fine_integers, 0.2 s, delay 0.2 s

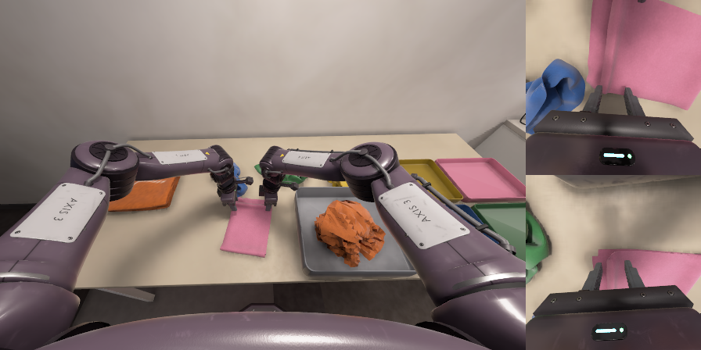R 556 -30 51, 0 9 -100, -100 0 0, 40. L 556 113 52, 0 -9 -100, -100 0 0, 40. Base. Head 0 50. Camera 133 -14 755, 64 1 -77, 0 -100 -1
55592,-3042,5064,-21768,21763,943,4044,55649,11321,5173,21727,-21811,960,4020,0,0,0,-3,8743

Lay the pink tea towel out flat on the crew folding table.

55595,-3031,6180,-21773,21755,968,4043,55671,11302,6221,21728,-21802,947,4019,-2,6,2,-3,8746
